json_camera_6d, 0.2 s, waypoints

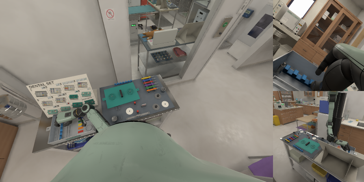R -572 262 769, -57 60 55, -77 -17 -61, 9, tips 19 36 149, 21 76 150, 8 52 90, -13 48 80. Base. Camera 1699, 0 -57 -82
{"arm": {"position": [-0.572, 0.262, 0.769], "rotation": [0.272, 0.778, -0.566, -0.772, -0.174, -0.611], "gripper": 0.009, "thumb": [0.019, 0.036, 0.149], "index": [0.021, 0.076, 0.150], "middle": [0.008, 0.052, 0.090], "ring": [-0.013, 0.048, 0.080]}, "base": [0.000, 0.000, 0.000]}

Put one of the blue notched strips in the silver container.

{"arm": {"position": [-0.573, 0.263, 0.771], "rotation": [0.268, 0.780, -0.566, -0.772, -0.177, -0.611], "gripper": 0.009, "thumb": [0.019, 0.036, 0.149], "index": [0.021, 0.076, 0.150], "middle": [0.008, 0.052, 0.089], "ring": [-0.013, 0.048, 0.080]}, "base": [0.000, 0.000, 0.000]}
